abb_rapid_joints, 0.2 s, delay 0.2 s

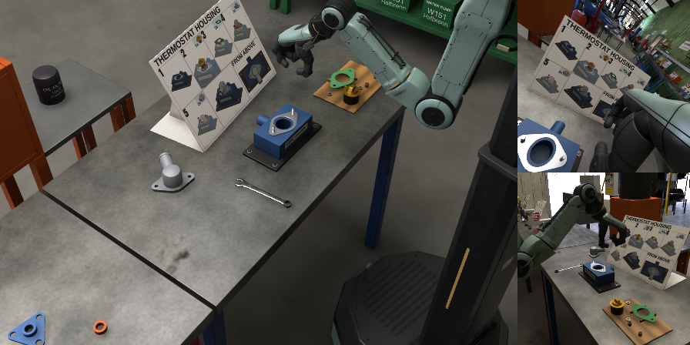R joints -23 1 129 -10 -94 13, 505 161 191, 0 0 -100, 99 11 0, 16, tips 22 31 129, 23 80 131, 8 53 90, -13 48 80. Torso joints 780. Camera -530 1148 1276, 53 -44 -72, -65 -76 -1
MoveAbsJ [-22.8,1.2,129.3,-9.8,-94.4,12.8], vmax, fine, tool0;
g_MoveTo 16.4;
Set_thumb [22.1,30.6,129.1];
Set_index [23.2,79.6,130.7];
Set_middle [7.8,52.5,89.8];
Set_ring [-13.2,48.4,79.6];
Set_torso [780.0];

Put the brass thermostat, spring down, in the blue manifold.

MoveAbsJ [-6.3,-7.2,133.0,1.4,-88.9,-1.7], vmax, fine, tool0;
g_MoveTo 12.8;
Set_thumb [22.0,33.9,129.0];
Set_index [23.5,78.7,130.7];
Set_middle [7.8,52.9,89.4];
Set_ring [-13.2,48.4,79.5];
